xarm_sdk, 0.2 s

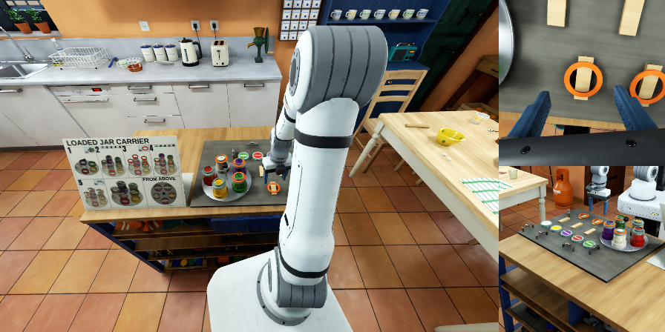R 430 -118 85, 0 1 -100, -6 -100 -1, 72. Camera 0 126 686, 65 -20 -73, -29 -96 0
arm.set_servo_cartesian([430.3, -118.3, 84.8, -179.6, 0.0, -3.3])
arm.set_gripper_position(559)

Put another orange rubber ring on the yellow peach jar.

arm.set_servo_cartesian([429.2, -120.1, 73.5, -179.9, 0.0, -3.3])
